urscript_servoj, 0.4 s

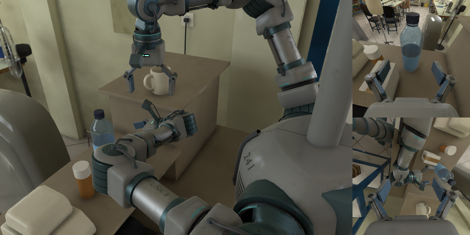R joints 151 18 -121 93 -35 86 126, 397 -63 571, 0 0 -100, 94 34 0, 96. L joints 89 -9 -101 87 22 -102 106, 554 -128 352, 92 18 -35, 19 -98 0, 96. Torso joints 455. Base. Camera 0 490 901, 43 -74 -51, -87 -50 -1
servoj([2.6276, 0.3174, -2.1101, 1.6266, -0.6117, 1.5033, 2.2056]) # right
rq_move(0) # right
servoj([1.5446, -0.1656, -1.7618, 1.5122, 0.3906, -1.7882, 1.8560]) # left
rq_move(0) # left
set_torso([0.455])
set_base([0.000, 0.000, 0.0000])

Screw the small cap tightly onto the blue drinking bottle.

servoj([2.6291, 0.3168, -2.1090, 1.6235, -0.6108, 1.5064, 2.2049]) # right
servoj([1.5473, -0.1652, -1.7597, 1.5144, 0.3918, -1.7916, 1.8546]) # left
set_base([0.000, 0.000, -0.0003])
